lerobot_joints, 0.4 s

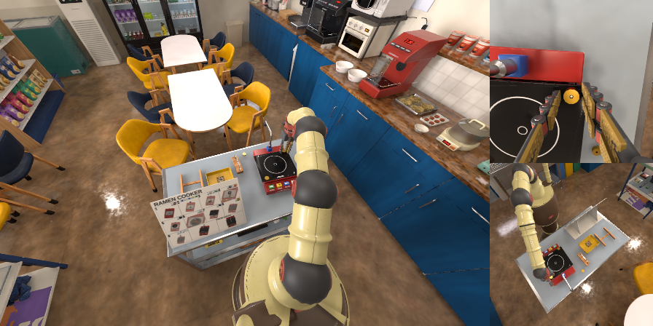R joints 28 55 23 50 0 52 152, 714 -356 100, 0 0 -100, 1 -100 0, 37. Torso joints 381. Base. Head -19 53. Camera 52 162 1015, 57 -19 -80, -33 -95 0
{"j1.pos": 27.6, "j2.pos": 54.8, "j3.pos": 22.6, "j4.pos": 49.9, "j5.pos": 0.3, "j6.pos": 52.4, "j7.pos": 151.5, "grip.pos": 28, "t1.pos": 381.1, "forward.pos": 0.0, "left.pos": 0.0, "turn_left.pos": 0.0, "pan.pos": -19.0, "tilt.pos": 52.9}

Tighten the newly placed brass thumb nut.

{"j1.pos": 27.6, "j2.pos": 54.7, "j3.pos": 22.6, "j4.pos": 50.2, "j5.pos": 0.2, "j6.pos": 52.3, "j7.pos": 97.3, "grip.pos": 32, "t1.pos": 381.1, "forward.pos": 0.0, "left.pos": -0.1, "turn_left.pos": 0.0, "pan.pos": -19.0, "tilt.pos": 52.9}
